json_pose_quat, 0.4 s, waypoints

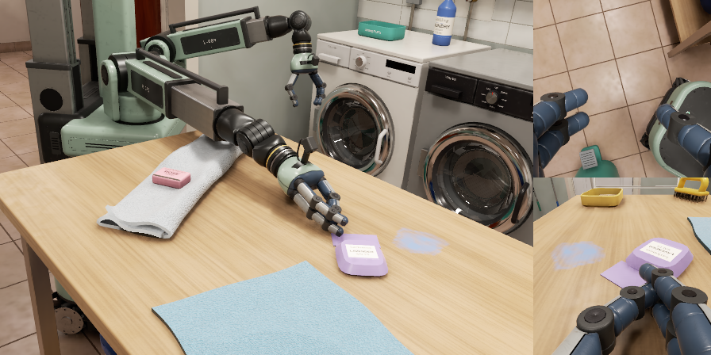R 596 -804 23, 68 -68 -27, -70 -72 5, 0, tips 0 24 138, 12 24 156, -12 24 156. L 530 31 -27, 16 -30 -94, -89 -46 0, 60, tips 0 39 145, 12 -38 147, -12 -37 147. Camera 508 -1603 452, -5 91 -42, 100 8 5
{"right": {"position": [0.596, -0.804, 0.023], "rotation": [0.245, 0.743, -0.285, 0.554], "gripper": 0.000, "thumb": [0.000, 0.024, 0.138], "index": [0.012, 0.024, 0.156], "middle": [-0.012, 0.024, 0.156]}, "left": {"position": [0.530, 0.031, -0.027], "rotation": [0.090, 0.842, -0.511, 0.150], "gripper": 0.060, "thumb": [0.000, 0.039, 0.145], "index": [0.012, -0.038, 0.147], "middle": [-0.012, -0.037, 0.147]}}

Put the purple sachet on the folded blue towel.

{"right": {"position": [0.561, -0.764, 0.023], "rotation": [0.237, 0.751, -0.291, 0.544], "thumb": [0.000, 0.032, 0.132], "index": [0.012, 0.019, 0.156], "middle": [-0.012, 0.014, 0.154]}, "left": {"middle": [-0.012, -0.038, 0.147]}}
